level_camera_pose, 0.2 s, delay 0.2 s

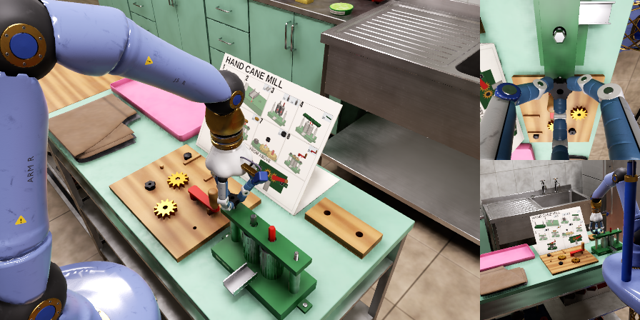R -45 570 557, 0 100 0, -98 0 -20, 19, tips 0 -17 146, 15 9 146, -15 9 146. Base. Camera 720, -3 64 77, 100 5 0
R489642389500600500402500480019t500500500i500500500m500500500 B500500500

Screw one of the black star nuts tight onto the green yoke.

R489644389500600500402500480004t500517491i480486487m520488488
